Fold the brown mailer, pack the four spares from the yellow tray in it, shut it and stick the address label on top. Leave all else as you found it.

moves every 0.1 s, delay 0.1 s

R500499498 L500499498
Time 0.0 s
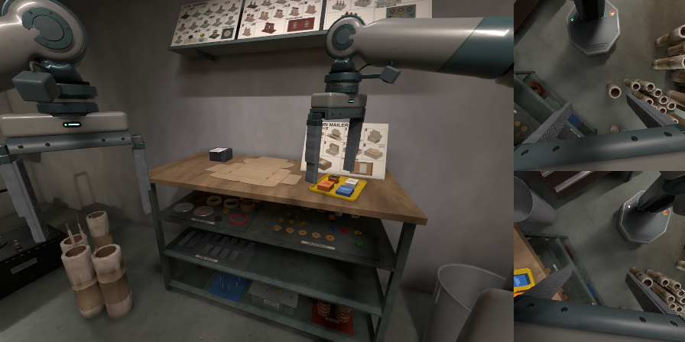C518 R543539362500600500418500442128e610492313 L435547325500600500418500442128e384518269 E465518

B503502497
B512506490
B525512481
B537517472
B546521465
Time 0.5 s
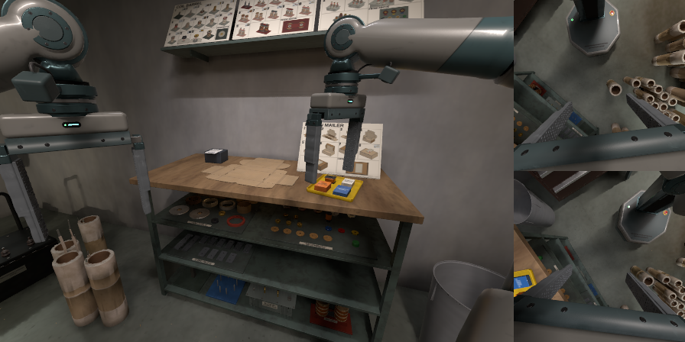C518 R542540363500600500418500442128e608492314 L435547326500600500418500442128e383518270 E465518

B553524460
B556526457
B556526456
B554525458
B549522462
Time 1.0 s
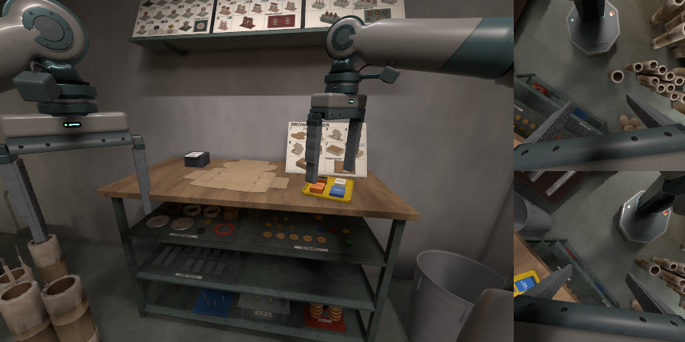C518 R543539362500600500418500442128e610492313 L435548325500600500418500442128e384518269 E465518

B541519468
B530514476
B518509485
hold
hold
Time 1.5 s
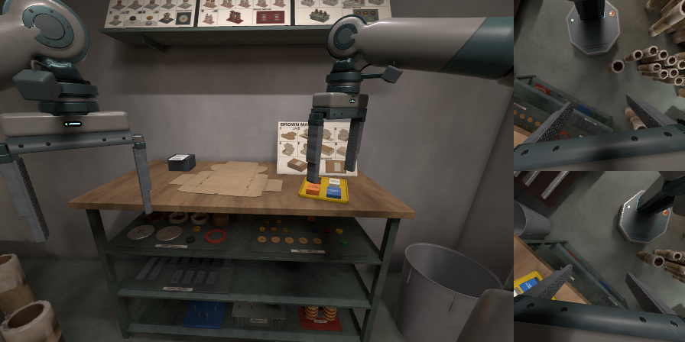C518 R544539362500600500418500442128e611492312 L436547325500600500418500442128e385518269 E465518

B501500500
B503501498
B504502497
R498499500 B504502497
B504502497
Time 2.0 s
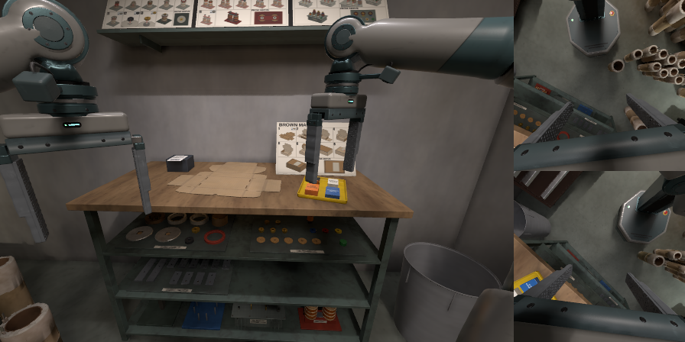C518 R543540362500600500418500442128e610492313 L435548325500600500418500442128e384518269 E465518

B505503496
B506503495
B507503495
B507504495
B508504494
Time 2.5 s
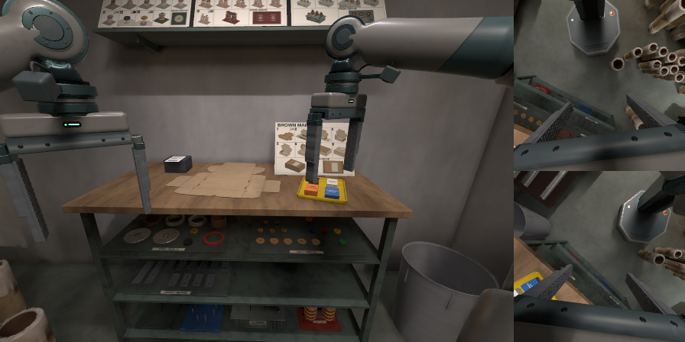C518 R543539362500600500418500442128e609492313 L435548325500600500418500442128e384518269 E465518

B509504493
L500499499 B509504493
B509505493
B509505492
B509505492
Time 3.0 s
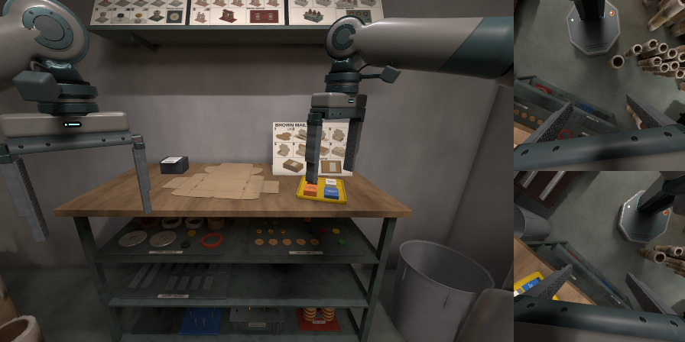C518 R543539362500600500418500442128e610492313 L435547325500600500418500442128e384518269 E465518

B510505493
B510505493
B510504492
B510504492
B509505492
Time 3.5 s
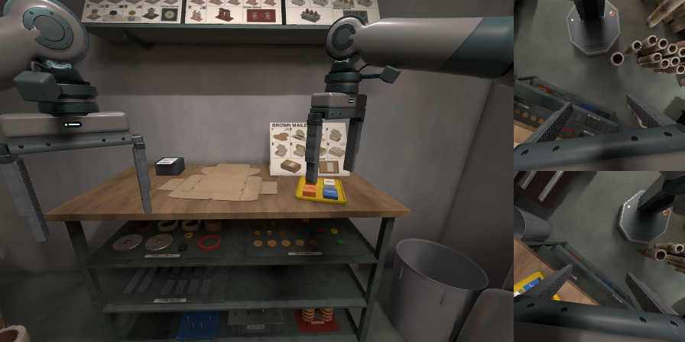C518 R543539362500600500418500442128e610492313 L435547325500600500418500442128e385518269 E465518

B509505493
B509504493
B509504493
B508504494
B507504494
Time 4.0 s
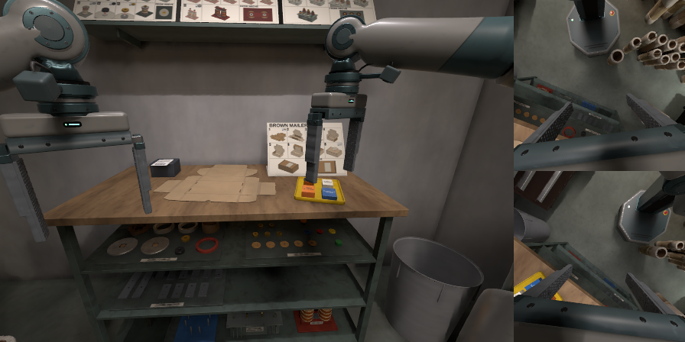C518 R543539362500600500418500442128e610492313 L435547325500600500418500442128e384518269 E465518

B507504494
B507503495
B506503496
B505502496
B504502497
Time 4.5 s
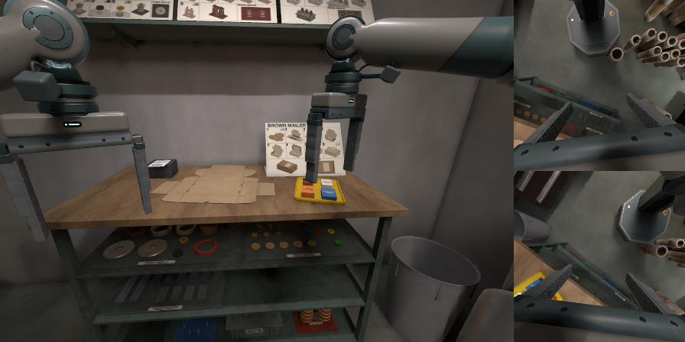C518 R543539362500600500418500442128e610492313 L435548325500600500418500442128e384518269 E465518

B503502498
B502501498
B502501498
hold
hold
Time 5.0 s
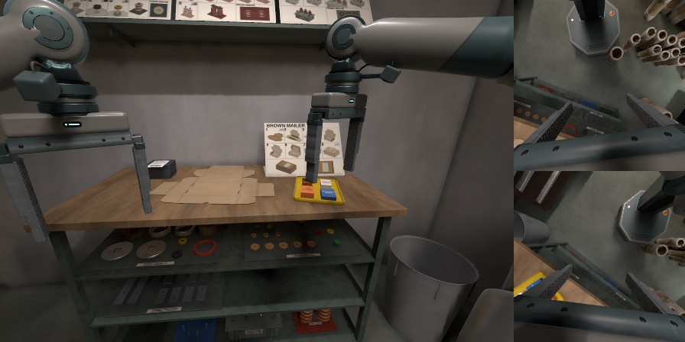C518 R543539362500600500418500442128e610492313 L435547325500600500418500442128e384518269 E465518

hold
hold
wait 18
Re500497503 Le499499501
Re501496503 Le498498501
Re502494504 Le496497502
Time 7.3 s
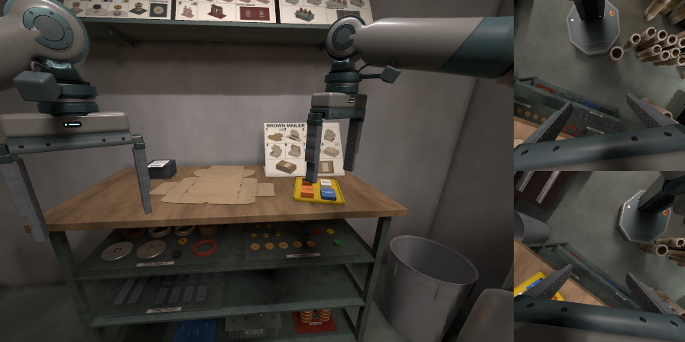C518 R543540362500600500418500442128e610492313 L435548325500600500418500442128e384518269 E465518

R500500498e503493504 Le496497502
Re503492505 L500500499e495496502
Re504491505 Le495495502
Re504490506 Le494494501
Re504489506 Le494493501
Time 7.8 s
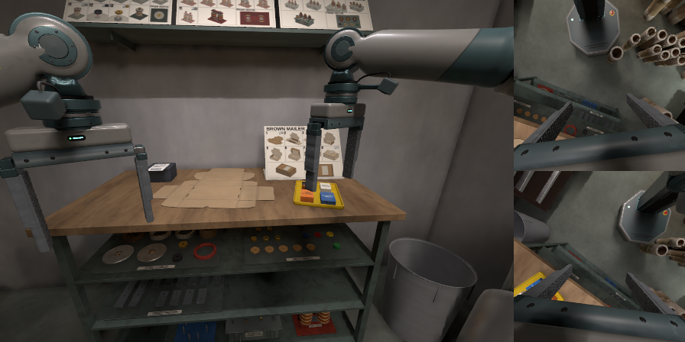C518 R543545362500600500418500442128e611494314 L435553325500600500418500442128e382521270 E465518

Re504488507 L499500498e494493501
Re505487507 Le493492502
Re505486508 Le493492502
Re505485508 Le493491502
Re505485508 Le493490502
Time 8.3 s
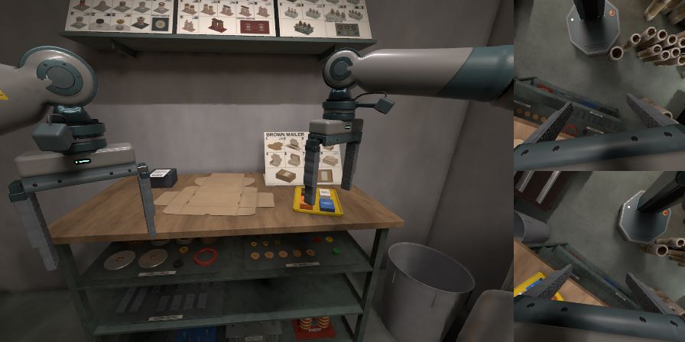C518 R543554362500600500418500442128e614497316 L435562325500600500418500442128e379527270 E465518

Re505484508 Le493490502
R500500499e505484509 Le494490502
Re504484509 Le494490502
Re504484509 Le494490502
Re504484509 Le494490502
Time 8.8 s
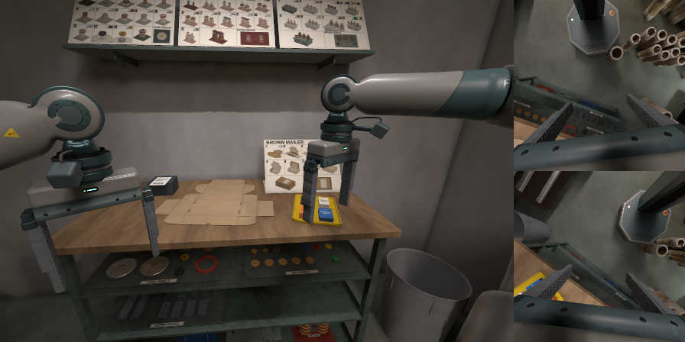C518 R543565362500600500418500442128e616502319 L435573325500600500418500442128e376533270 E465518

Re503483509 Le495490502
Re503484509 Le495490502
Re503484509 Le496490501
Re502484509 Le496490501
Re502484509 Le496490501
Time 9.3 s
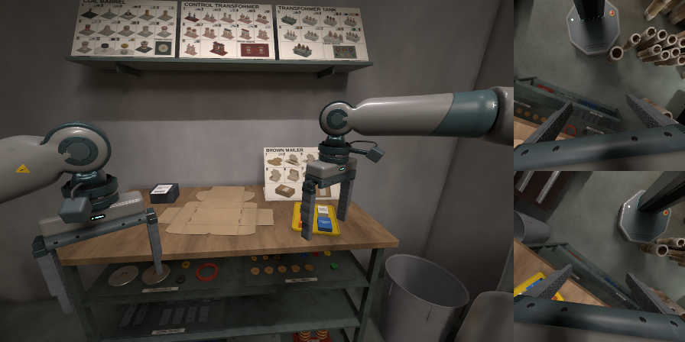C518 R543576362500600500418500442128e618507321 L435584325500600500418500442128e375540271 E465518

Re502484509 Le496490501
Re502484509 Le496490501
R499498498e501484510 L500499498e497490501
Re501484510 Le497490501
Re501483510 Le497489501
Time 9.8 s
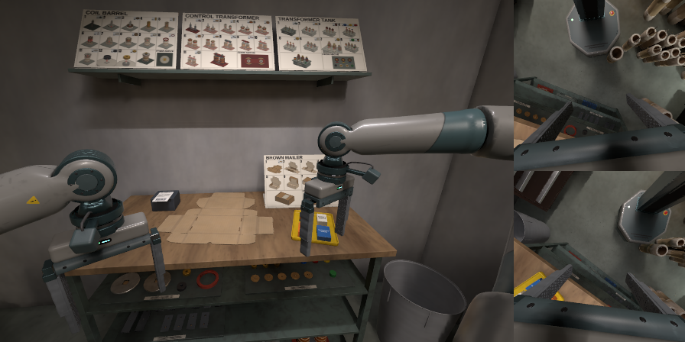C518 R543588362500600500418500442128e619512325 L435596325500600500418500442128e373547271 E465518

Re501483510 Le497489501
Re500483510 Le498489501
Re500483509 Le498490501
Re499485508 Le498491500
R500498498e499487507 Le499492500
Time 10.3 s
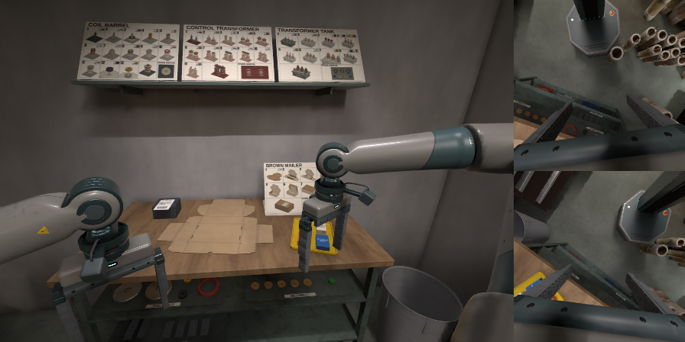C518 R543599362500600500418500442128e620517328 L435606325500600500418500442128e372554271 E465518

Re499489507 Le499493500
R500498498e499490507 L500498498e500493501
Re499491506 Le500494501
Re499492505 Le500496501
R500498499
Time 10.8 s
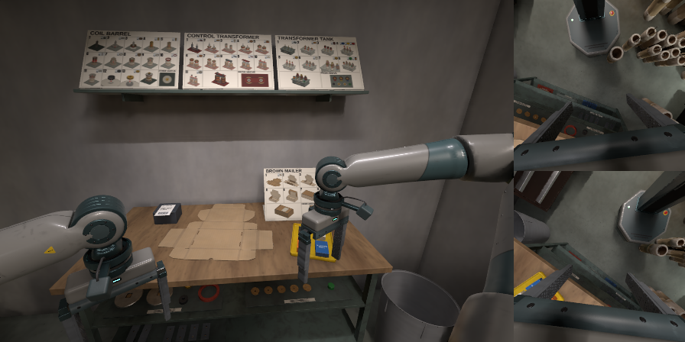C518 R543606362500600500418500442128e620521330 L435614325500600500418500442128e371559271 E465518

Re498494504 L500498499e500497501
hold
hold
R500498498
hold
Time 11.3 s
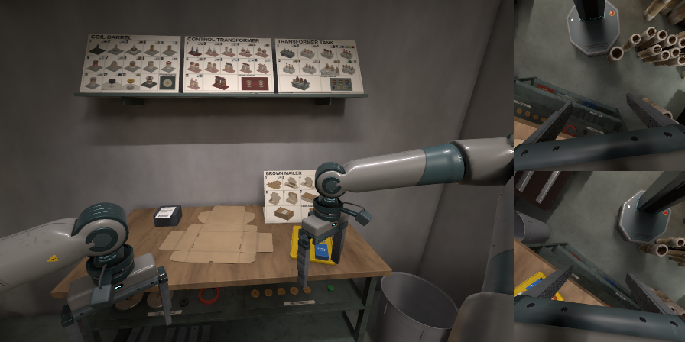C518 R543609362500600500418500442128e620522331 L435617325500600500418500442128e371561270 E465518

hold
E507509
E524532
E548563
E567588
E573595
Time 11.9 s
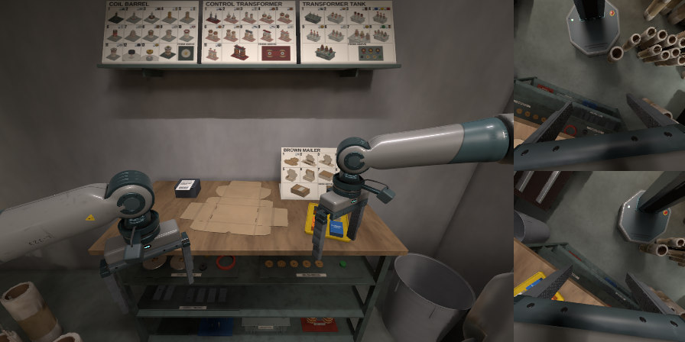C530 R564605354500600500410500456128e634518311 L451613335500600500410500456128e379556291 E474530

E561579
E538549
hold
hold
hold
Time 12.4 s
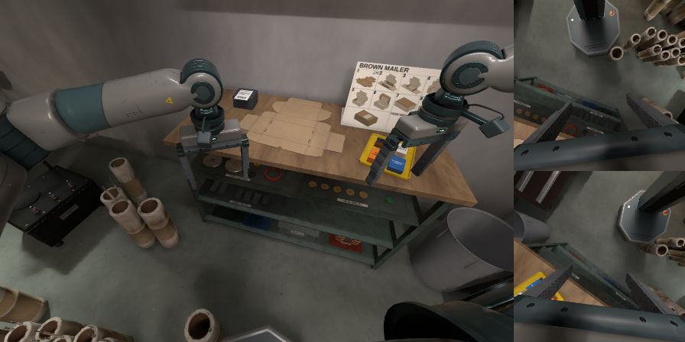C546 R588599341500600500403500475128e649512284 L475607345500600500403500476128e395551317 E486546

hold
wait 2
B501499498
B504493491
B509484478
B514474464
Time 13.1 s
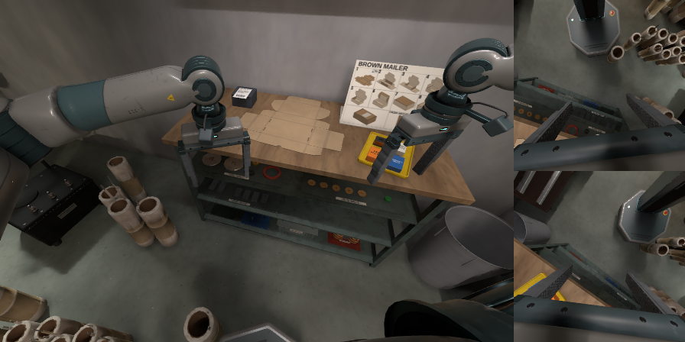C546 R590598341500600500403500476128e651512285 L476607345501600500403501476128e397551319 E486546

B519464451
B522456441
B525451434
B526447428
B527445425
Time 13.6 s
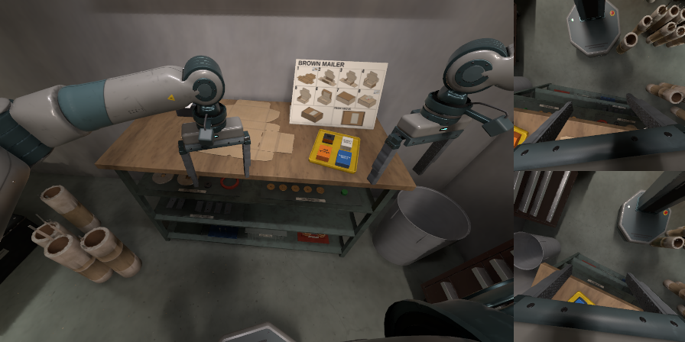C546 R589599340500600500403500476128e645512285 L475607345500600500403500476128e391550312 E486546

B526446426
B525449430
B523454436
B521460445
B517469456
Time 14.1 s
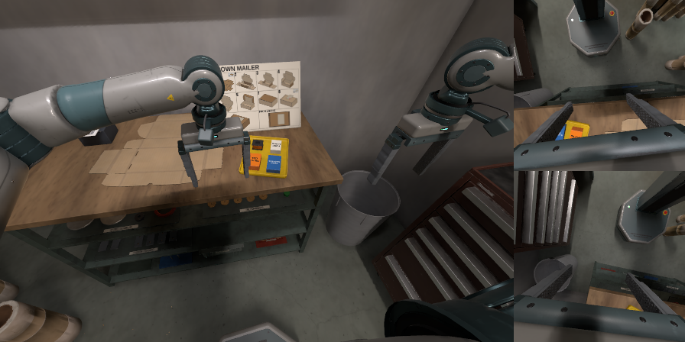C546 R588599340499600500403499476128e648512282 L475607344500600500403500476128e394550316 E486546

B512478469
B506488483
B504498495
B507507500
B515515500
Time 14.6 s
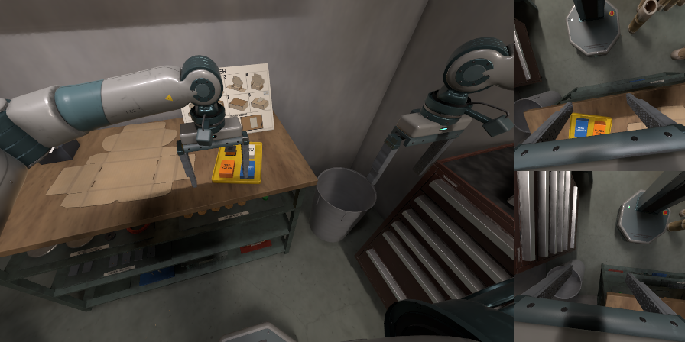C546 R588599340499600500403499476128e648511283 L474607344500600500403500476128e394550317 E486546

B523522499
B530529499
B537534499
B542539498
B545542498
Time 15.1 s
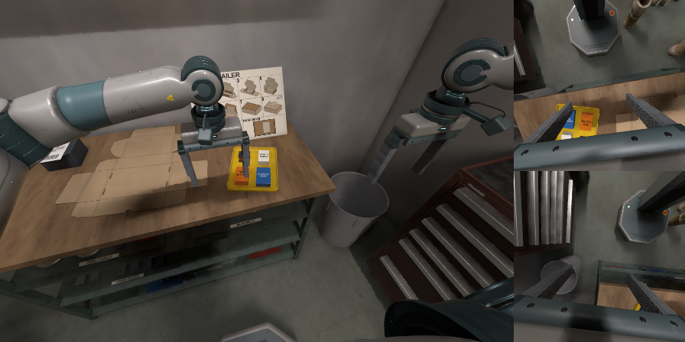C546 R588599341500600500403500476128e648511284 L475607345500600500403500476128e394551317 E486546

B547545498
B549546498
B549546497
B548545498
B545542498
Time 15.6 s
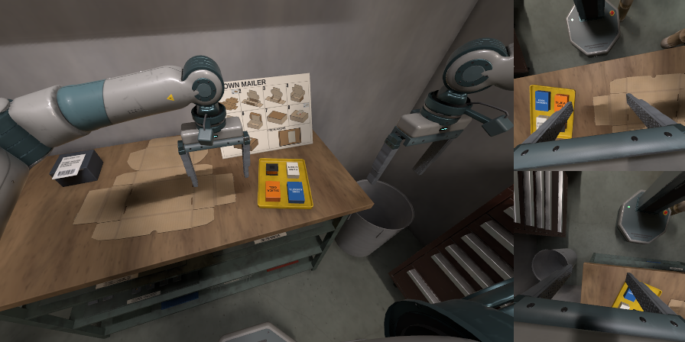C546 R589599340500600500403500476128e652512282 L475607345500600500403500476128e398550315 E486546

B541538498
B536534498
B530528499
B522521499
B515514499
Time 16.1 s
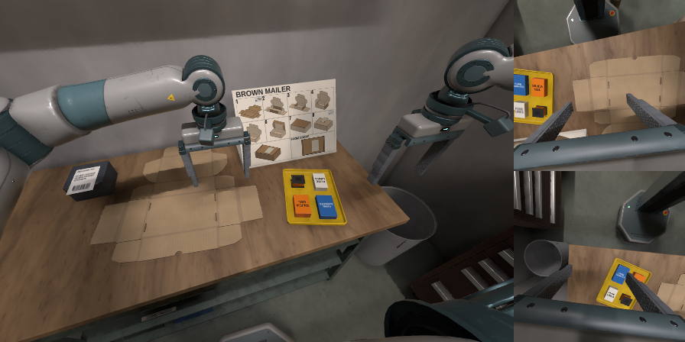C546 R589599340500600500403500476128e652512281 L476607344500600500403500476128e398550316 E486546

hold
hold
hold
hold
hold
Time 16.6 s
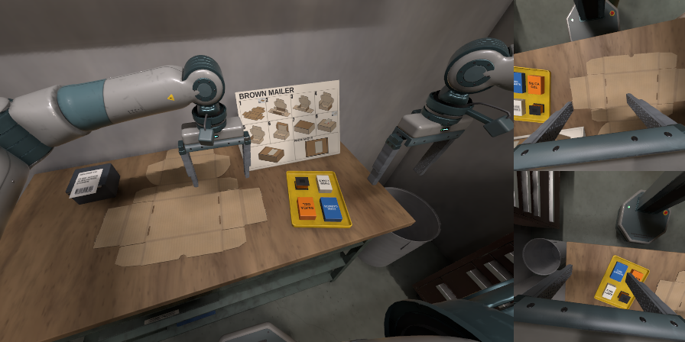C546 R589599340500600500403499476128e649512284 L475607345500600500403500476128e395550318 E486546

hold
hold
hold
hold
hold
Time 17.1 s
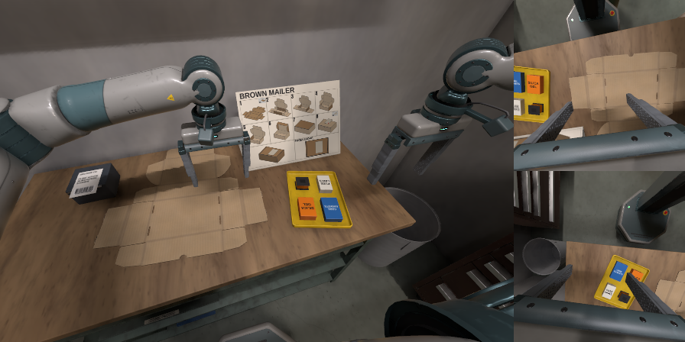C546 R589599340500600500403500476128e649512283 L475607345500600500403500476128e395550317 E486546

hold
hold
R497514495502500505480 L487500501500500500486
R494529491504501511500e521539483 L476501503
R491542488506501516465e521537476 L467502504500501500476
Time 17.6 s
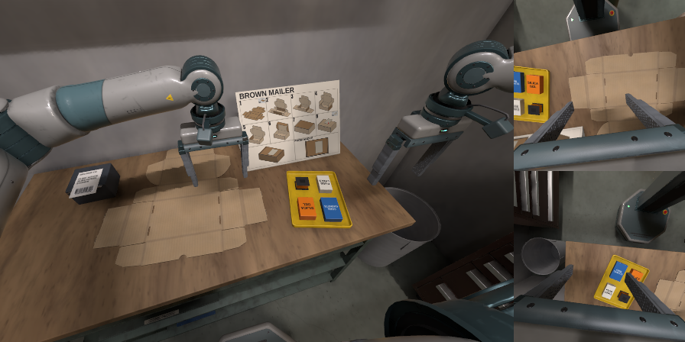C546 R589602339496600501403496476108e652517281 L473607345500600500403500476114e394551316 E486546

R488546488507501519500e512513474 L462502505
R487548489508501519481e506500477 L458503505500501500486
R483546491508501520500e506503482 L453504506500501500500
R478543495508501521490 L451505507500501500486
R472533501 L455505507
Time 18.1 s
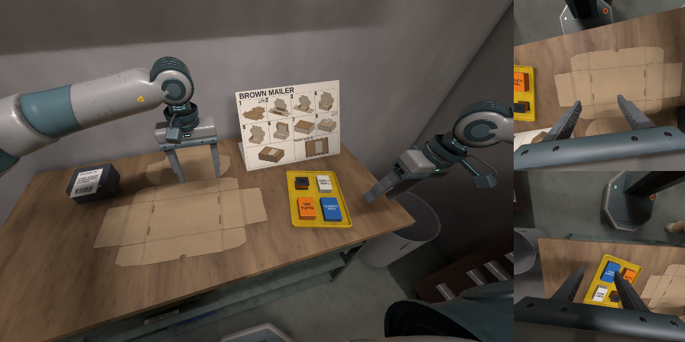C546 R583621336469595511407473476060e656521273 L456609348500600500403500477072e381552310 E486546

R467524506502501506500 L461504506500501500500
R462517510500501499492 L465504505500501500486
R463511512499501496500 L468503504
R467506513499502496500 L472503503
R471502512499502496500 L475501502
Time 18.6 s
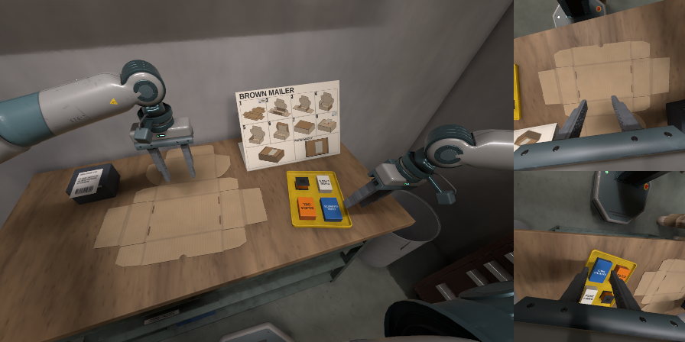C546 R569629340466593511408470476052e659550281 L442611350501600499402500478058e372554303 E486546

R473500512499502496500 L477501501501501501500
R471499512499501496492 L477501502501501501486
R463498515499501495500 L472503503
R454498519498500494500 L465504505500501500500
R445497523498500493492 L458504507500501500486
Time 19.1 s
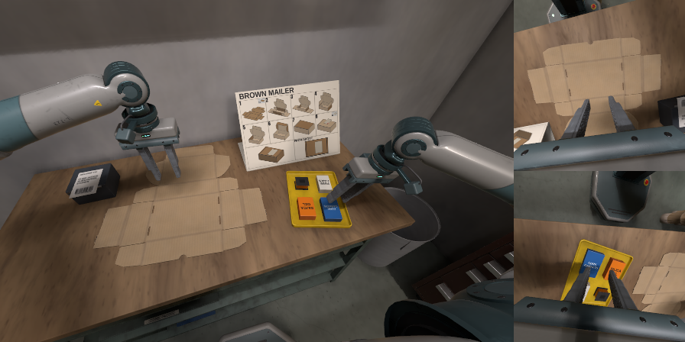C546 R559629345471595510406474478044e651581292 L434612352500600500402500480044e368554300 E486546

R438497525498500492500e422542579 L453504507
R433497526498500491492e422517580 L451505507500501500485
R431498526498501491500e428494576 L450506507500501500500
R431498527497501491492e429477572 L451510507500502500492
R432498527497501491500e430467566 L451514507
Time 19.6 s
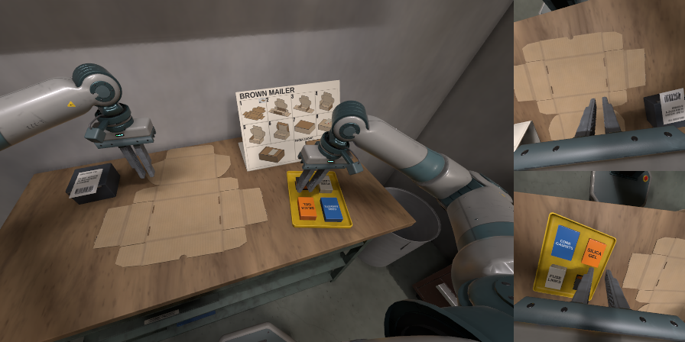C546 R532629356483598506403484480020e618594327 L414614355500600500402500481004e360556290 E486546

R432497528497501492492e430459560 L453519507501501500495
R433498529498501492500e427462552 L455524507
R433498529498501492495e425466544 L458529505
R435499530498501492500e422469537 L462532504
R439505530498501493495e425478528 L466536503
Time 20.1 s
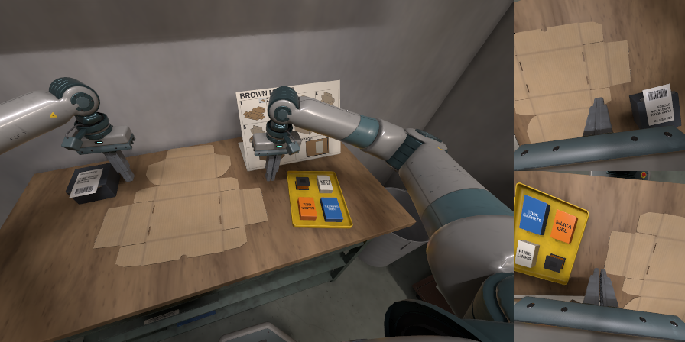C546 R508629366494600502402494481004e596583344 L398623358501600500402501482000e356559285 E486546

R445516529499501495500 L469540502
R455529526499500497500 L471541503
R467541523 L472542503
R479539517 L477535503
R490528510 L486522501
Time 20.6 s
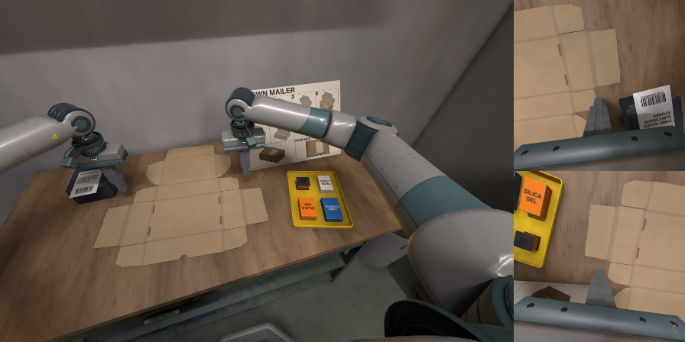C546 R488639378501600499402501482000e568580352 L385640360501600500402501482000e354567280 E486546

hold
hold
R501502499
hold
hold
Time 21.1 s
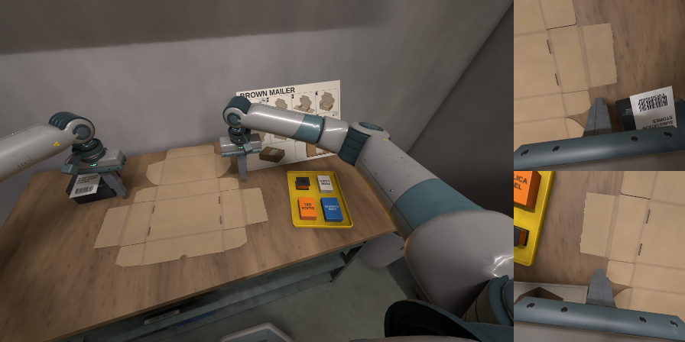C546 R487643379500600500402500482000e567582351 L384643360500600500402501482000e353569280 E486546

hold
R501499499
R502498498 L502498499
L503497499
hold
hold
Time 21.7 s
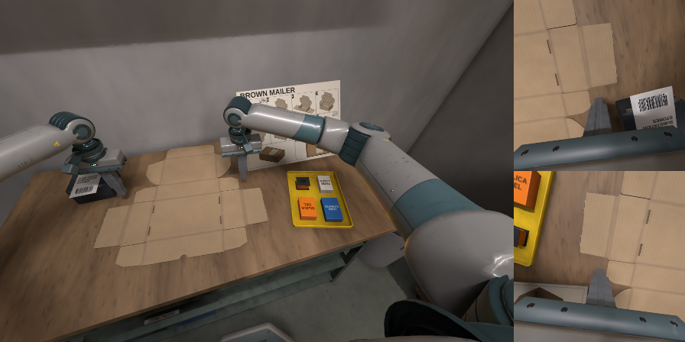C546 R487643379500600500402500482000e567582351 L384643360500600500402500482000e354568280 E486546

hold
hold
R501511499 L501511500
R500522499 L502521501
R500527499 L503527501
R498523499 L505523501
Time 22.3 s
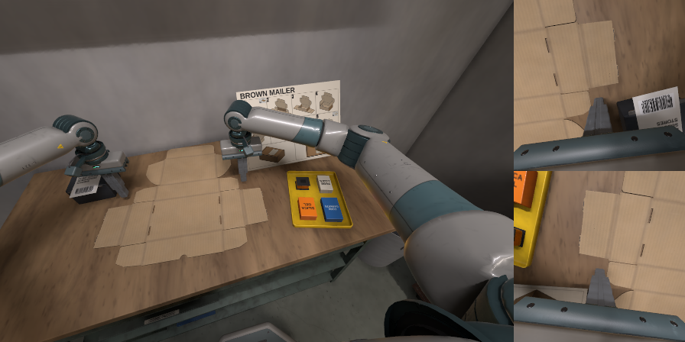C546 R487647379500600500402500482000e567584351 L384646360500600500402500482000e354570280 E486546

R493515498 L510515501
R489506497 L514506501
R489499497 L514497501
R490493497 L509492501
R492485497 L505483501
